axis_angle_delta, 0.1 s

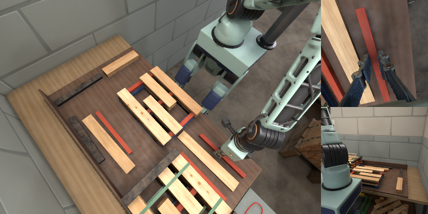R 383 323 862, -1 -1 -100, -100 -1 1, 17. Base. Camera 686 197 1535, -34 -25 -91, -73 68 8

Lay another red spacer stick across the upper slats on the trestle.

position: 0.1 -0.2 1.8; rotation: 0.01 -0.01 1.00 2.8; gripper: 0.9
base: 0.0 0.0 0.0
